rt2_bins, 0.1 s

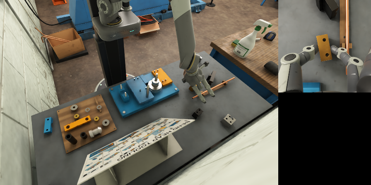R 634 305 47, 2 50 -87, 100 -4 0, 27, tips 0 -27 176, 30 122 160, 0 24 179, -30 125 156. Base. Camera 967 -287 729, -51 29 -81, 47 88 2

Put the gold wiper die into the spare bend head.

0 128 128 128 128 128 128 237 128 135 125 128 125 130 128 118 123 128 126 130 128 128 128
